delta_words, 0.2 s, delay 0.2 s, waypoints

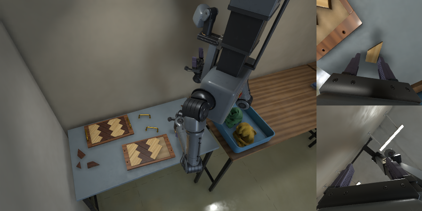R 288 748 1121, -21 -98 -1, -50 12 -86, 94. L 205 1256 836, -1 100 0, 47 0 88, 52. Camera 1305, 3 75 66, 100 -4 0

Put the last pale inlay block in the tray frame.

R right 0 ccw 1 L right 7 down 8 away 6 cw 2
